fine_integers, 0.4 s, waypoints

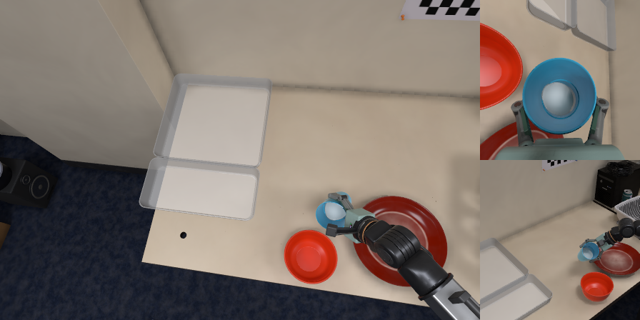R 578 526 150, 48 52 -70, 81 3 58, 73. Base. Camera 311 647 1069, 39 16 -91, 15 -98 -11
57834,52607,15007,17881,22190,11925,7320,0,0,0

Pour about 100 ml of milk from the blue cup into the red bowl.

54901,53473,13607,16035,21504,11781,5451,1,27,0
